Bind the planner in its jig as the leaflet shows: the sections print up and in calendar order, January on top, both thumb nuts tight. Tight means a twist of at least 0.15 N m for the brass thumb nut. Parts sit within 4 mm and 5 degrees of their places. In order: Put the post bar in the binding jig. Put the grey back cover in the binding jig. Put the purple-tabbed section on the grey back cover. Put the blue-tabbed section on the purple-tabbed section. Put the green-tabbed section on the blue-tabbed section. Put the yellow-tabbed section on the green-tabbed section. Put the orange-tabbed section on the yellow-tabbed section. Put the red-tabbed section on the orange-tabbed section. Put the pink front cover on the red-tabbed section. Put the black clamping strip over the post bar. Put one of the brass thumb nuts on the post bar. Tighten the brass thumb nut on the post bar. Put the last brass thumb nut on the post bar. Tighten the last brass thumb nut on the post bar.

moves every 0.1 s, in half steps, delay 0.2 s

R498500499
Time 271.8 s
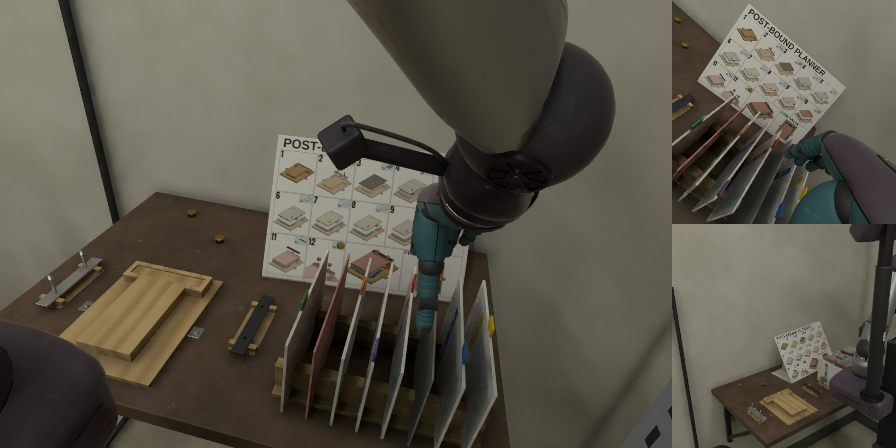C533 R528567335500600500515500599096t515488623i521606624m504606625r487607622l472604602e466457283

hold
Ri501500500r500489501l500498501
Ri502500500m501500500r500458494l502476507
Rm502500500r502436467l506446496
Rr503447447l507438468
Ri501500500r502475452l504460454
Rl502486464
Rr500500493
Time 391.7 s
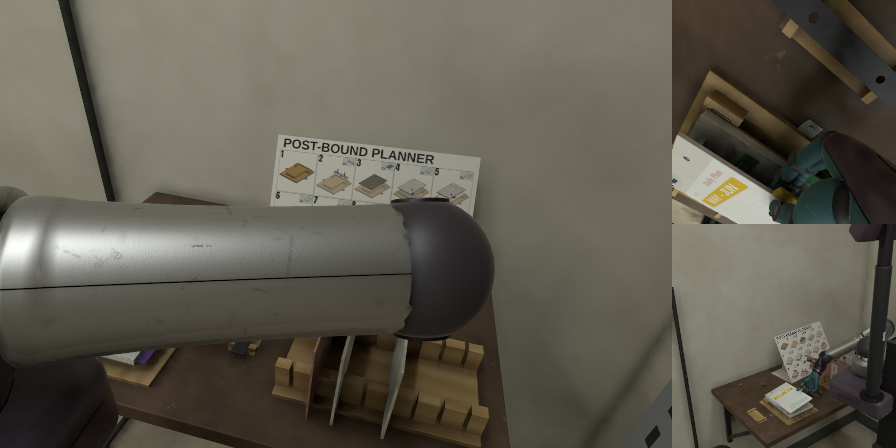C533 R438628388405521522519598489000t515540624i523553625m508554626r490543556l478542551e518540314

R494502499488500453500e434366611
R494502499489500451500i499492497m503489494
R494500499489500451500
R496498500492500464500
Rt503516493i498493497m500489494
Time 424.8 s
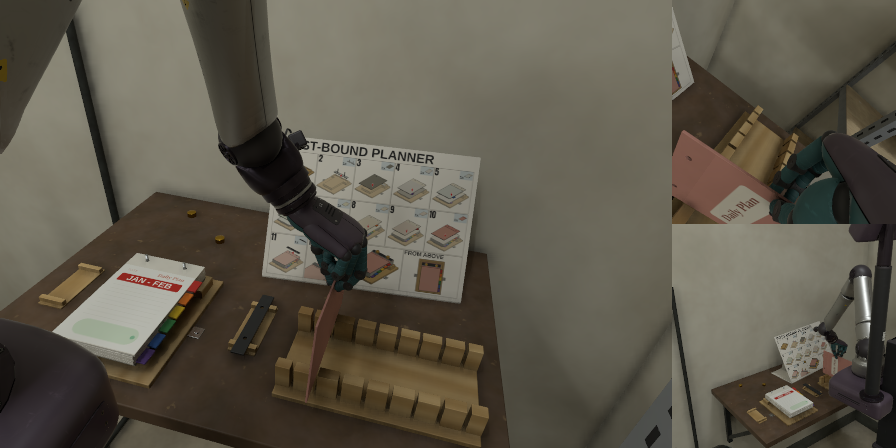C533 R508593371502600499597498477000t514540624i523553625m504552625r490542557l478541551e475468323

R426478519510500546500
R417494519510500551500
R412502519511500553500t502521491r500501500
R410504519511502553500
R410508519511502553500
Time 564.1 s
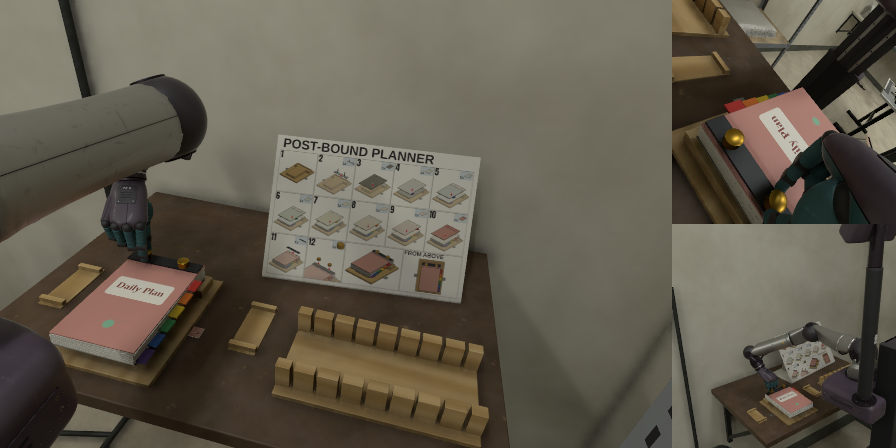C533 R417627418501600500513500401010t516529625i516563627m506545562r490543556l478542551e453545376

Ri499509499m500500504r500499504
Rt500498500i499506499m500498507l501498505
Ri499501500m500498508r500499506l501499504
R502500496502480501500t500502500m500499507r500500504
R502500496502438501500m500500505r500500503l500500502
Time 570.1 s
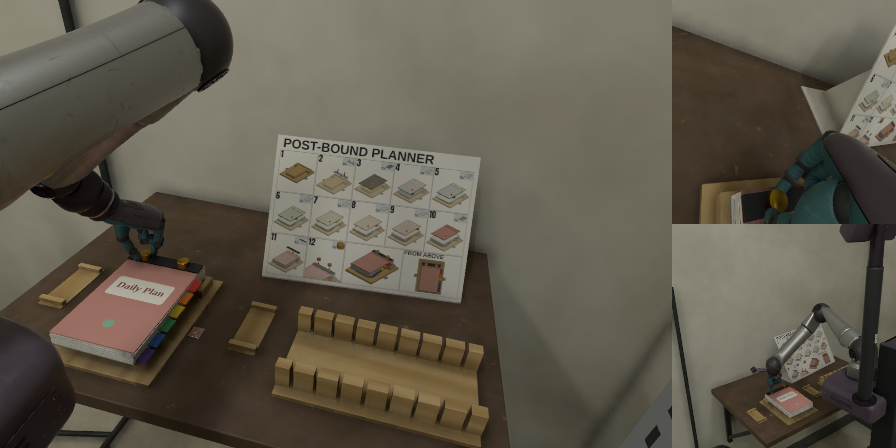C533 R418627418499600501587501550007t515531625i515562625m507545563r490543556l478542551e460523372

R496498500498650499500
R496498500498650499500
R496498498498648499500
R498498499500648500500e477548507
R500498500500648500500
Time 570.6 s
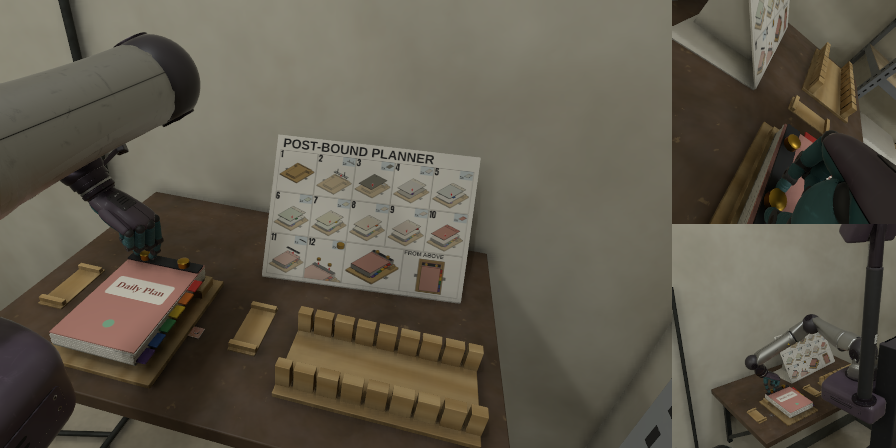C533 R417627418501600500584500445007t517532625i515563625m507545563r490543556l478542551e450536377

R500498500500650500500
R500498500500630500500t501510497i501491497
R501498498499588502500t500501500i500499500
Rt500498500i500502500
Rt502496500i500504500
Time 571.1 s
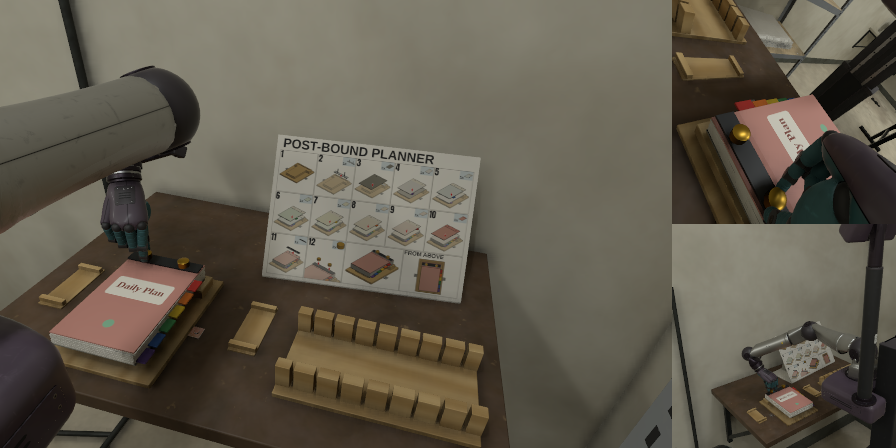C533 R417627418501600500515500401009t515530625i515563626m507545563r490543556l478542551e451543376

Rt501493500i500507500m500500502r500499502l500499501
Rt500493500m500498504r500498504l500498504
Rt499496500m500500506r500497505l501497504
Ri500501500m500500506r500499506l501499505
Rm499500506
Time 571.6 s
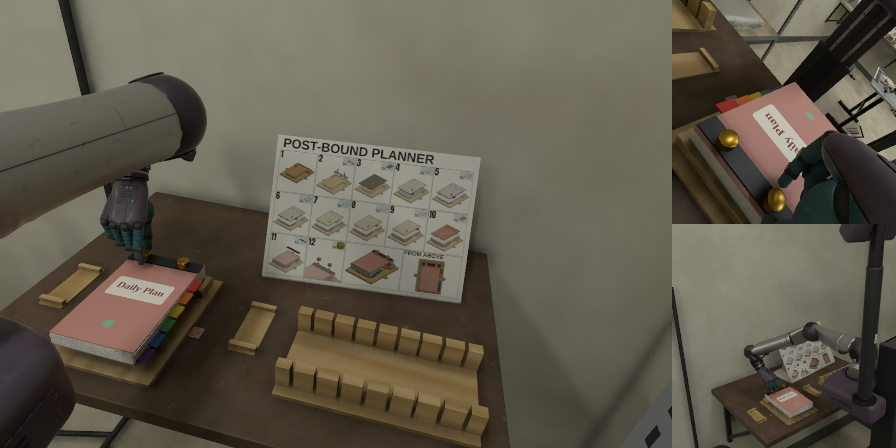C533 R417627418500600500511500401019t516523625i515570626m507544567r490541559l478540554e452544376

R501498498t499501500m500499504r500500502l500500503
R501498498500480500500m500499503r500500502l500499502
R501498498500438500500m500500502r500500502l500500502
R501498498502396501500r500500502l500500502
R501498498503368499500r500500502
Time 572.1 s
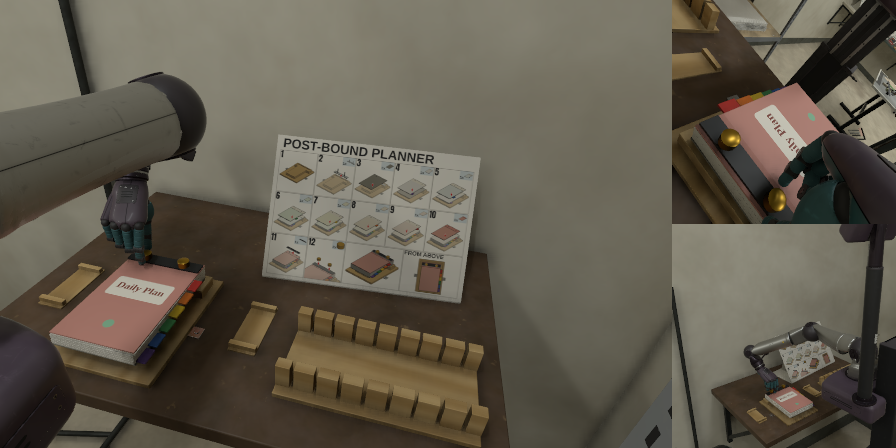C533 R417627418500600500520500402018t515524625i515570626m507543573r490541564l478539558e451543376

R501498498501356498500
R501498498501352498500
R501498498499352497500
R504498500501352498500i501497499
R508498506501350498500i502495499
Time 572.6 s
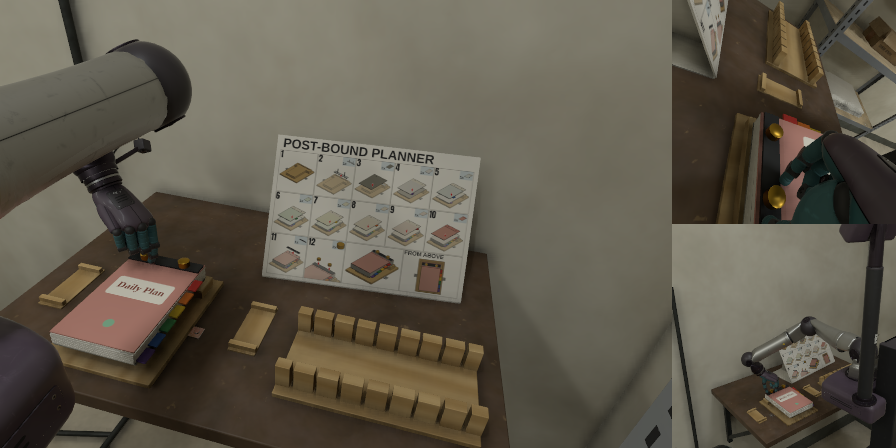C533 R416627417499600500594501466019t516524625i514574626m506544574r490541566l478539560e449533377

R510498516503350499500i502494499e547432475
R509498519503348499500e556436468
R500500500500348500500i500500501e567438460
R500498491500350500500i500501500
R500498489502350501500
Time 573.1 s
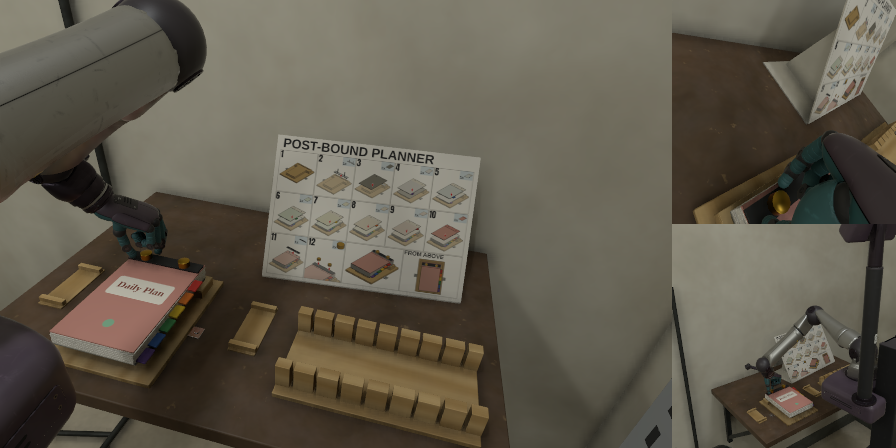C533 R417627420500600500585500552017t515524625i516569625m506544574r490541566l478539560e457520372

R501498494502350501500e579448442
R501498494502350501500
R501498494500350500500e565460444
R501498494499350502500
R502498495499350502500
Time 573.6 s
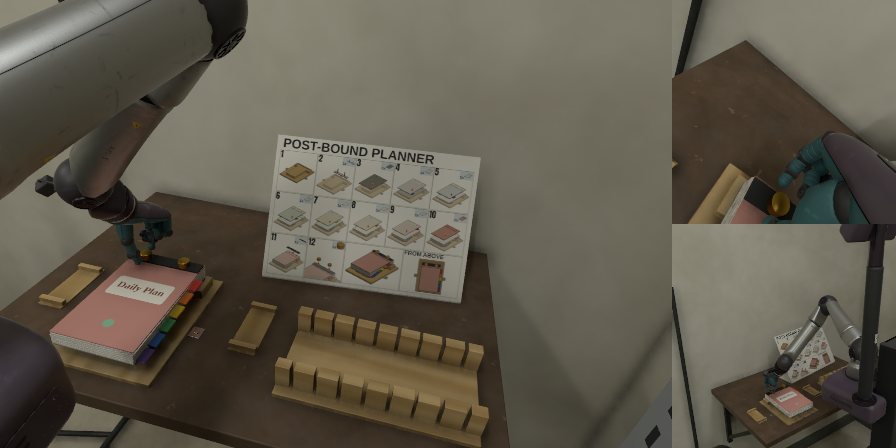C533 R417627419500600500501500600018t515524625i516570625m506544574r490541566l478539560e470509362

R503496497501350503500
R504496495501352503500
R506496496499352502500
R506498496497352501500t500507499i500501500e465538539
R506498496498352499500
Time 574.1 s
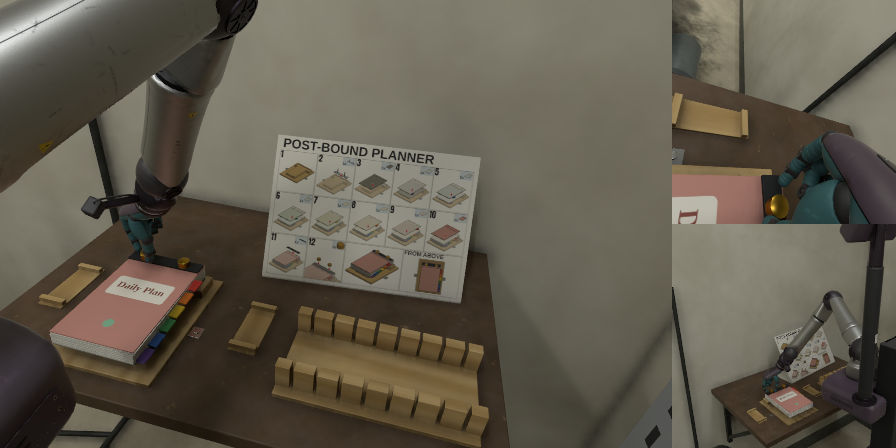C533 R416627419500600501411500546018t515524625i516570625m506544574r490541566l478539560e471506360

R505498498497372501500
R503498499497414501500t500503499i500497500
Rt500509497i501491498m500500498r500500498l501500498
R500498500t500514496i501485497m500500497r500500497l501500497
Rt500515495i501486496m500500497
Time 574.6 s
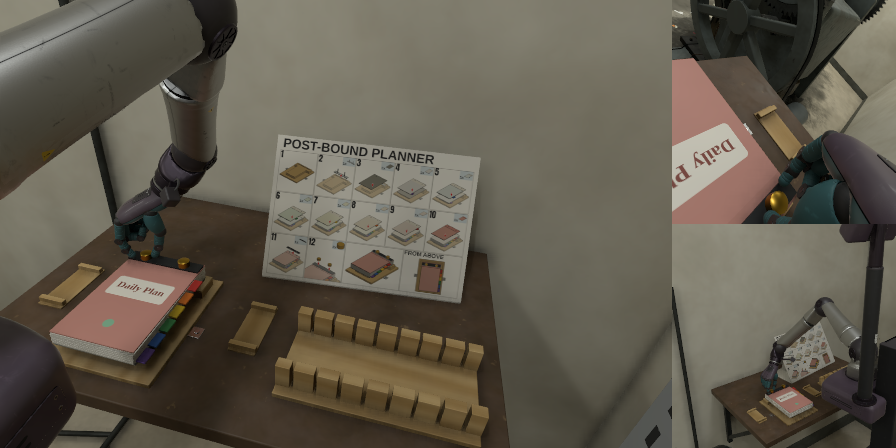C533 R417627418500600500402500482012t516529624i516568625m506544574r490541566l478539559e464514367

Rt500515496i501490497m500500497r500500497l501500497
R497496501500500500500i502490497m500500497r500500497
Rm500500497l501500498
R497498501500520500500t500515496m500500497r500500497l500500498
R496498500500558500500i501489497m500500497l500500498
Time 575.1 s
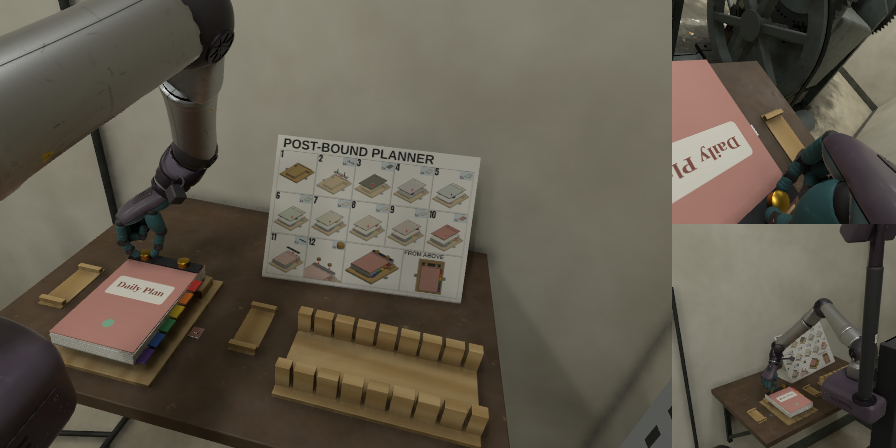C533 R418627418500600499402500479006t516531624i517563624m506544568r490540561l479539555e464514368

R496498500502596501500m500500497r500501497l500500498
R496498500502622501500
R497498501501634503500t502516495i500491497m500501497r500501498l500501498
R499498502501638503500
R499498502502638501500
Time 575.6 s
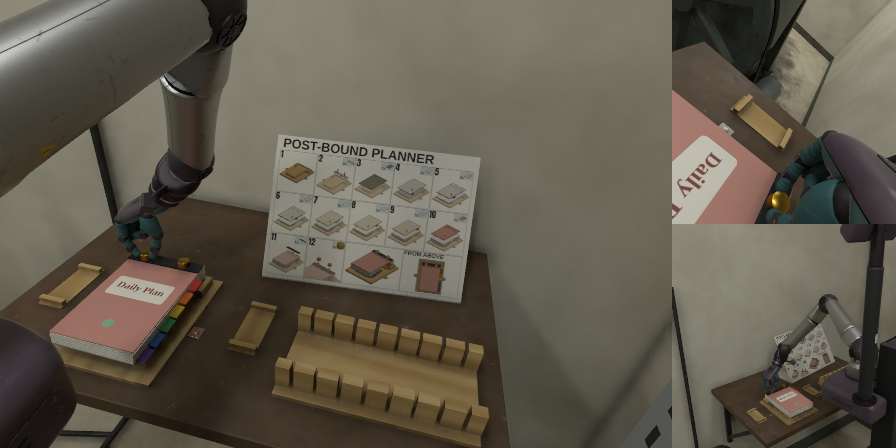C533 R417627418500600499406500534007t514530624i517561624m506544564r490541558l479540553e469508362

R501498503500638500500t504517495r499501499l500501499e523500484
R504496502500640500500
R504498500500640500500
R506498501501640498500
R509498500501640498500t500515495i502491498r500501499l500501500
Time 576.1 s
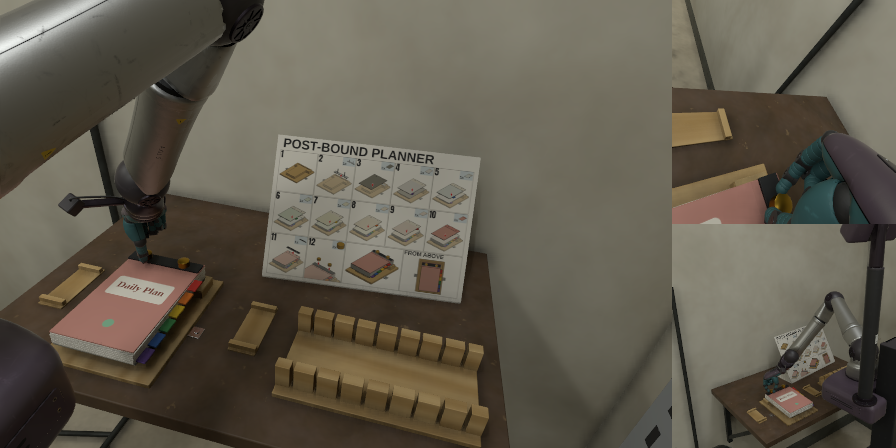C533 R416627418499600499468500595003t518534624i516560623m506545563r490542556l478541551e473508359

R512496499501620498500t499505498i501496499e454534543
R513498495501584498500t498495501i499502500r500499500l500499500e466524531
Rt498491502i499505500r500499501l500499500e482514516
Rt499490502i499507501
Rt498492501
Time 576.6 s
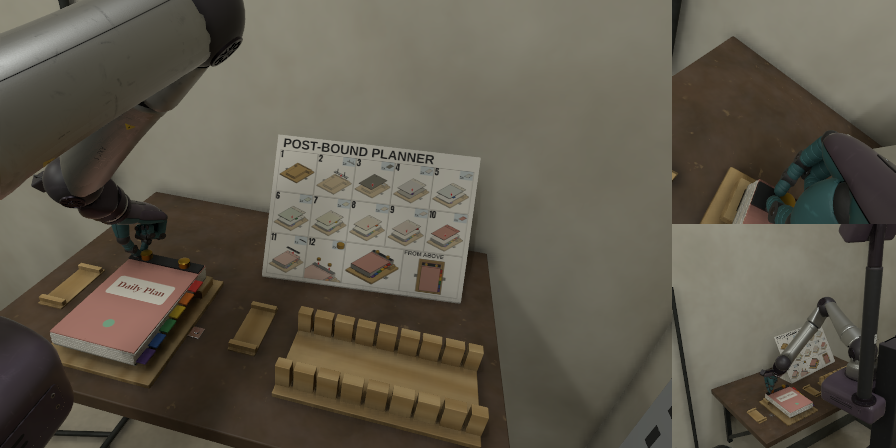C533 R416627419499600500537500593003t520535623i516562623m506545563r490541556l478541551e467513365

hold
R501498498
hold
R501498498500484500500i499499499
R501498498500446500500e528484477
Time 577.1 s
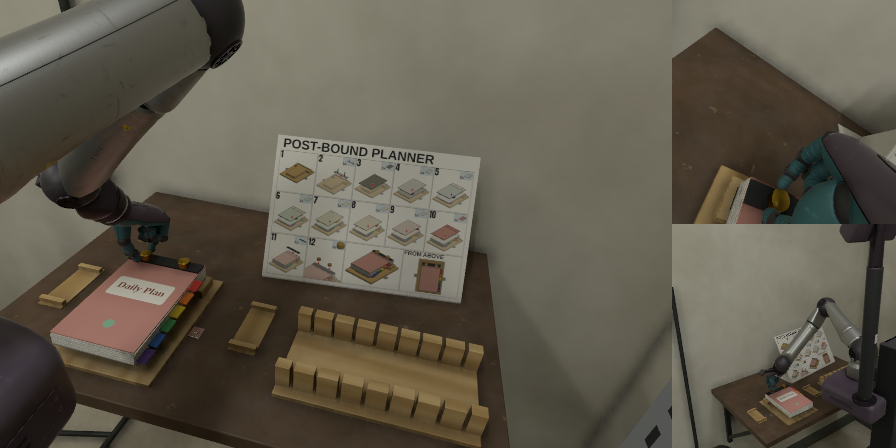C533 R417627418499600500540500592011t518529623i516565624m506545563r490542557l478541551e467514366

R501498498500410500500
R501496498500386500500e546468457
R502496496500374500500
R503496497500370500500t499497501i500501501m500499504r500500502l500500502
R505498494504386502500t498496500i500502501m500499505r500498503l501500503
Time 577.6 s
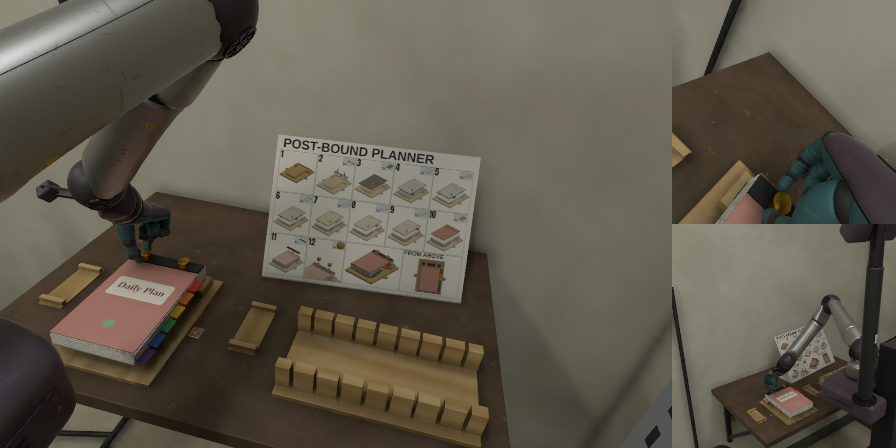C533 R417627419500600500487500599010t518529623i515564623m506545563r490542557l478541551e472509360

R506498492511422505500t498496500m500499505
R508498493514460508500t499498500m500500502r500500502
Ri500501501m500500502r500501503l500500502
Rt499499501i500502501m500501503r500501503l500500503
R500498500i500502501m500501504r500500504
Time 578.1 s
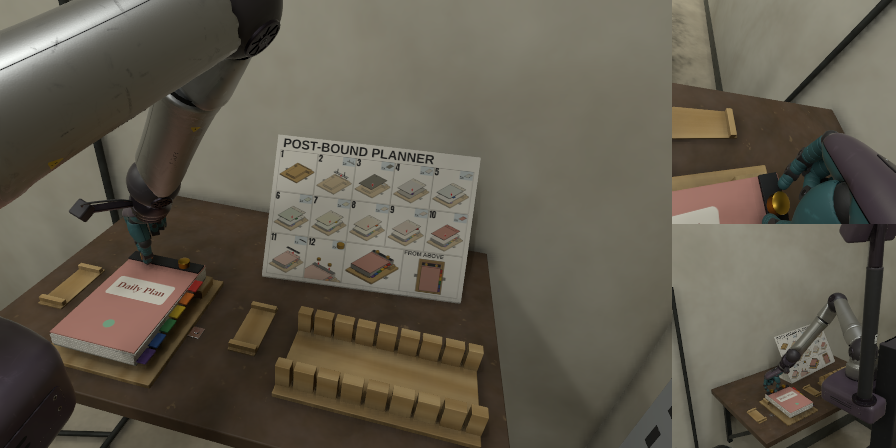C533 R417627418497600505441494580016t516524624i515567625m507543568r490541561l478541555e480510355

Ri500502500r500499503
Rm500500502r500500502l500500502
Rm500500502r500500502
hold
R503500497m500500502l500499501
R503502497t500506500i500497501l501498501
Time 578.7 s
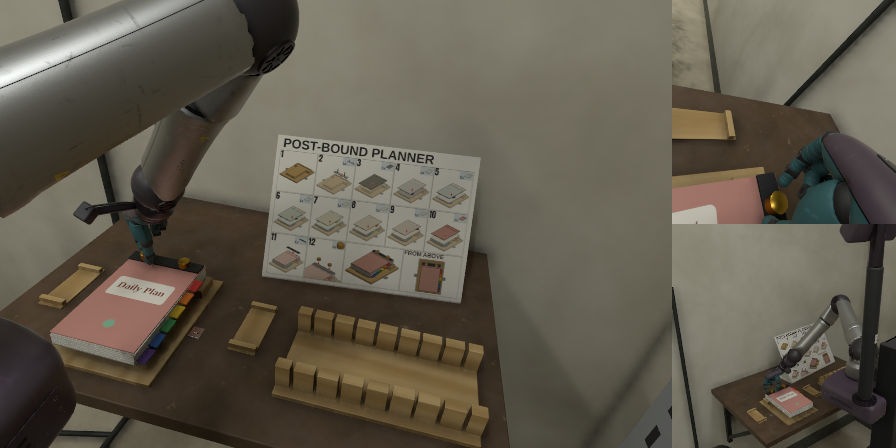C533 R417627418496600505441493580018t515524625i515570625m507544573r490540566l478541558e481511354

hold
Rt500506500i500496500
Rt499500499i500493499
hold
Ri500495500
Rt499507499i500498499
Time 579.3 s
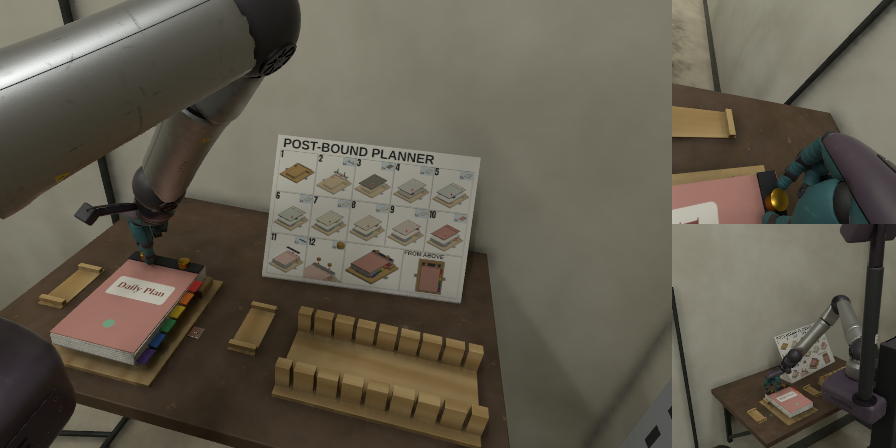C533 R418627418496600505441493580013t516527625i515565625m507544574r490540566l479539559e481512354

Rt500512498i501494498m500500498r500500498l500501498
Rt500516496i502489496m500500497r500500497l501500497
Rt500515496l501500497
Rm500500497r500500497l501501498
Rm500500497r500500497l501500498
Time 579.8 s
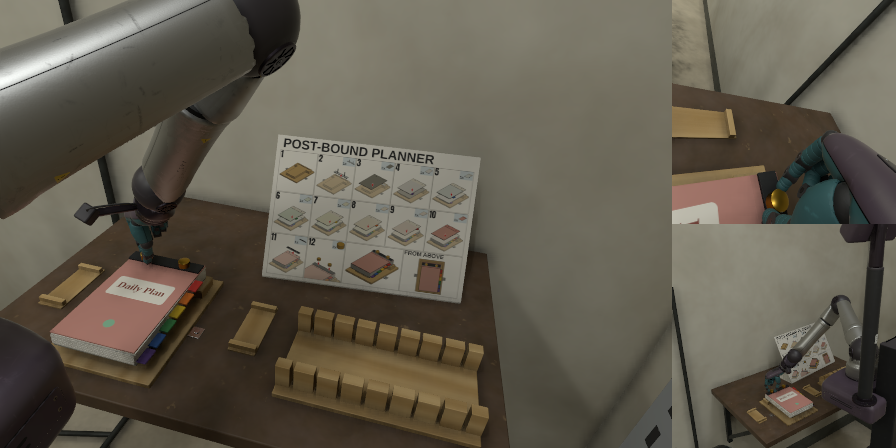C533 R418627418496600505441493580008t518530624i516563625m507544571r490540563l479539556e481512354

Rm500500497l500500498
R501498498502498501500m500500497r500500497l500500498
Rt497512497m500500497l500500498
hold
Rm500500497r500501497l500501498
hold
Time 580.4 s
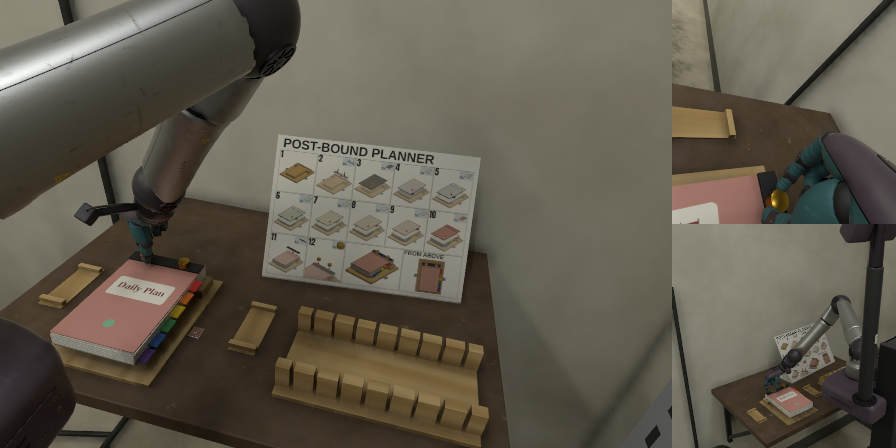C533 R418627418496600506440493580008t519531624i516563625m507544567r490540559l479540553e482512354

Rm500500497
Rt498520493i503481493m500500499r499502499l500501500
Rt500531486i505470486
Rt500535483i506467483l500501500
R502498501i506466483m500501500
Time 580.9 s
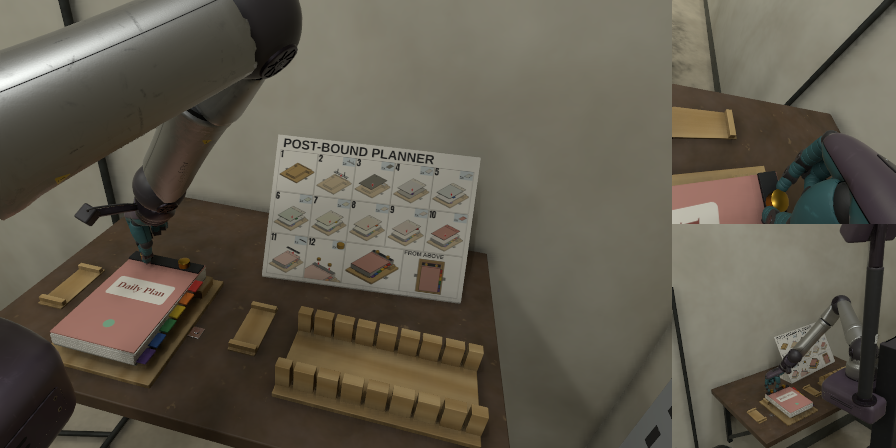C533 R418627418496600506440493580006t519532624i516562625m507544563r490542557l478541552e482512354

R504498500500508500500t499532485l500500499
R504498500500522500500m500501499r500501499
R504498500500536500500e513516495
R504498500500544500500
R504498500501548498500
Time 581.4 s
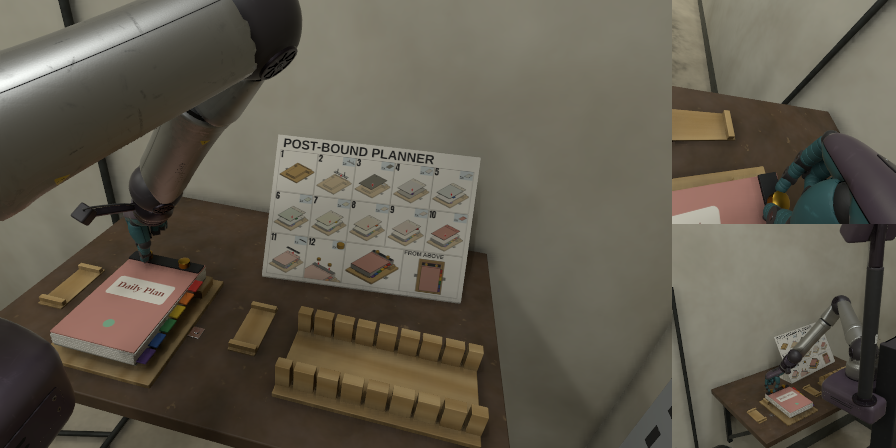C533 R417627418496600506449493586005t518533624i516561625m507545563r490543556l478541551e482513354

R506500501501550498500t502533484
R506500501501544498500
R506500501501532498500
Rt499528486i505471484
Rt498518490i505476486
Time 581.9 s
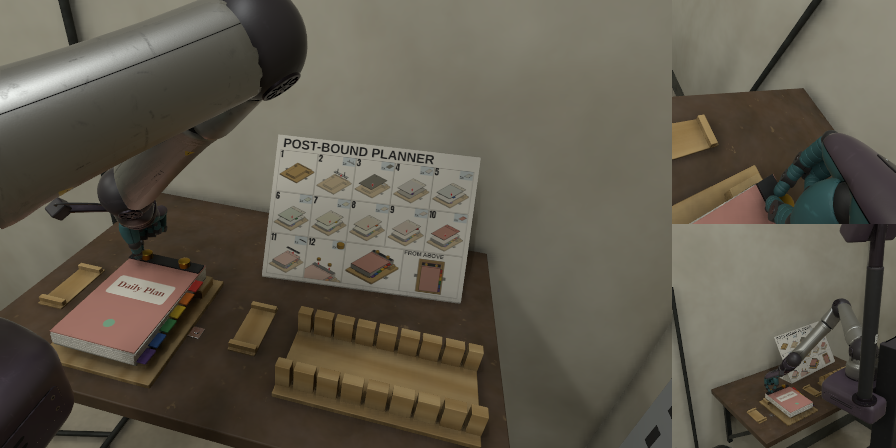C533 R415627418497600507472493596000t522548618i518552622m507545563r490543556l478541551e483517355

Rt493488506i498506503m499498508r500497507l501498506
Rt492491506i498509503m499498512r500497510l501498509
hold
Rt491494505
R501498498500500500500i500499500
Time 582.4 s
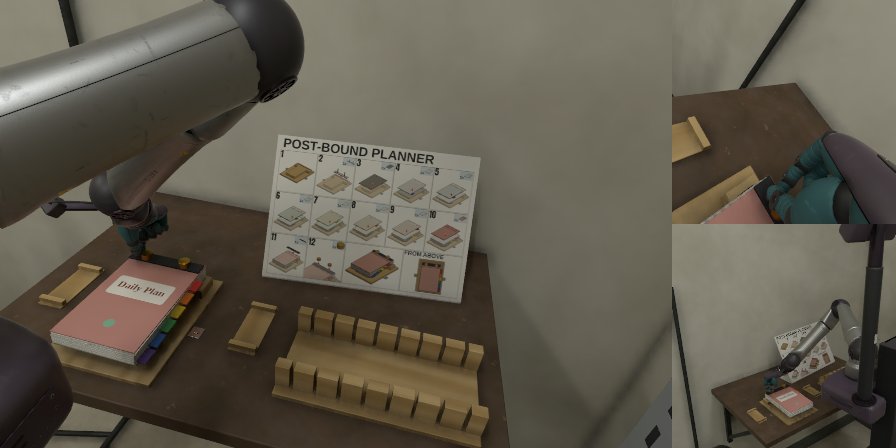C533 R416627418498600507476493597000t525549621i515562625m506543574r490540565l479539559e483518355

R501498498t492504498i503483495m500500498r500500499l500500499
Rt494517490i506470487m500500497r500500497l500500497
Rt496526483i507465481m500500497l501500497
Rm500500497r500500497
Rm500500497r500500497l501501498
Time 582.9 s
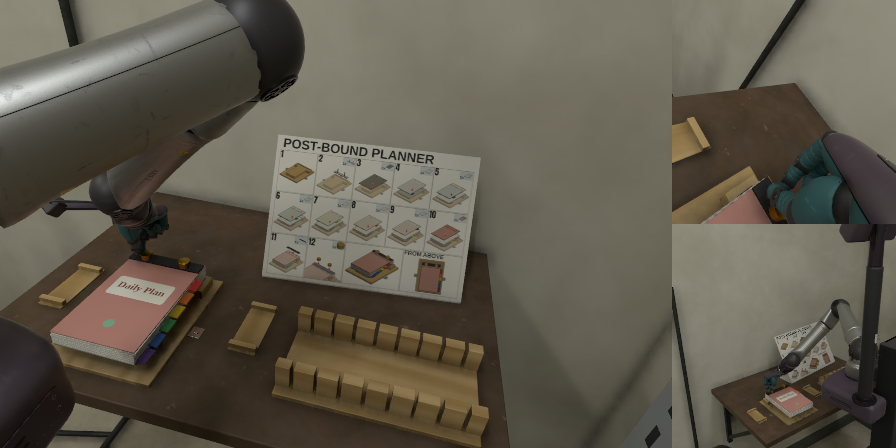C533 R416627419498600507476493597000t524553620i516556624m506543572r490540563l479539557e483518355

Rm500500497l501500498
R502498496500500500500m500500497r500500497l500500498
Rm500500497r500501497l500500498
Rm500500497l500500498
Rm500500497r500501497l500501498
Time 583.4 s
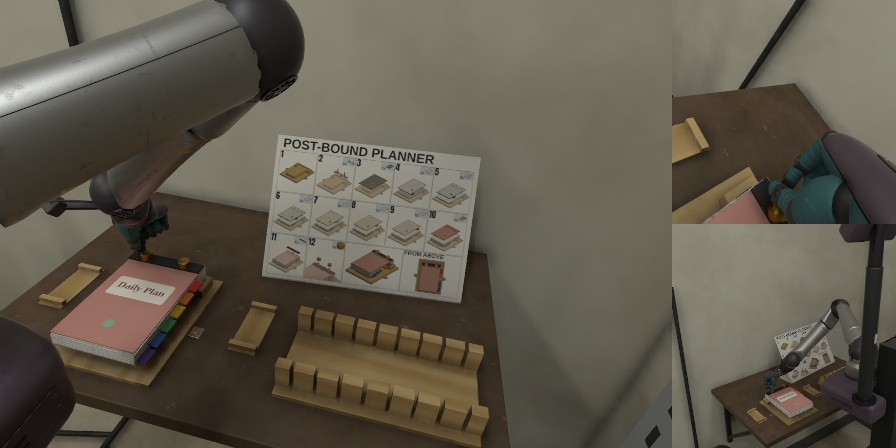C533 R416627419498600507475493597000t525554620i516555624m506544567r490541559l479540554e483517355

R501498498m500500497l500501498
Rr500501498
Rm500501498l500501499
Rr500501499l500501499
Rt497521487
Rt496516490i505475486m500500501r500501500l500500501
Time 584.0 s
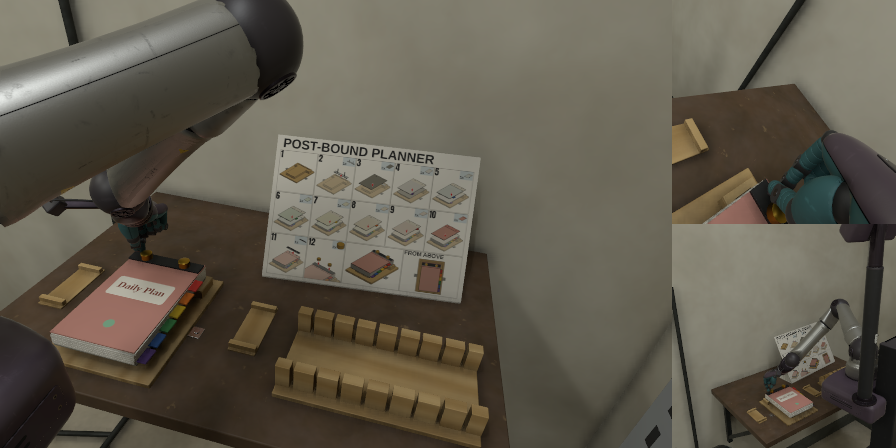C533 R416626419498600507475493597000t526553620i517553624m506545563r490542556l478542551e482517355

Rt492496500i501493496m500500502r500499502
Rt490475504i499513501m500500506r500499506l501498505
Rt489469505i498519502m500499509l501498507
Rt491473504r500499504
Rt491475503i499510501r500500502l500499504
Rt493484500m500500502r500500502
Rt498496500r500500502
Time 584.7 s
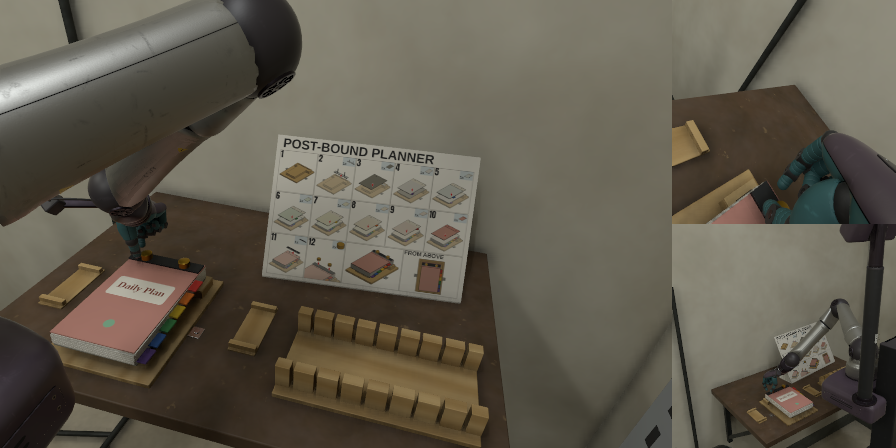C533 R416626419498600507475493597017t517525624i515571625m506544572r490541562l479539558e482517355

Rt501502500m500500501r500500502
Rt502505500r500500502
hold
hold
R507500494500486500500i500499500
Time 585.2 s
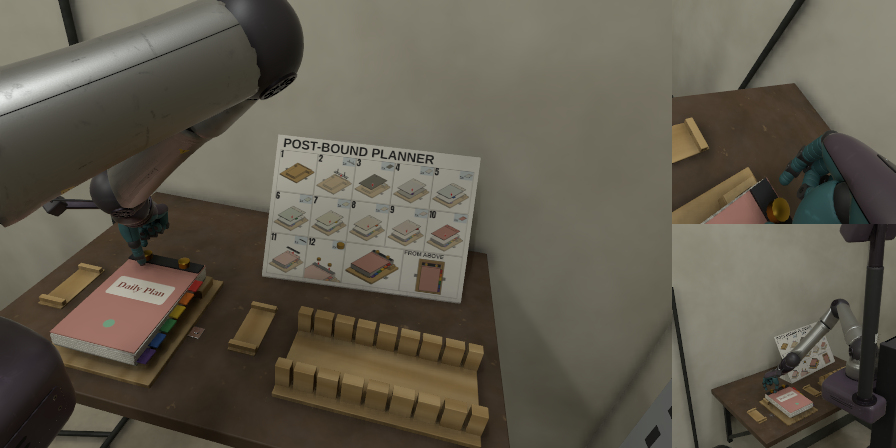C533 R416626419498600507475493597022t515520624i515572625m506544574r490541565l478539559e482517355

R515502491500472500500t501505499i501494499m500500499l501500499
R517502492500460500500t500502500i500498500m500500501l501500500
R511500494500454500500t500506499i500494499m500500499l500500499
R506498496500452500500t500500501i500501501m500500501l500500501
R502496496500452500500t500505499i500495499m500500499l500501500
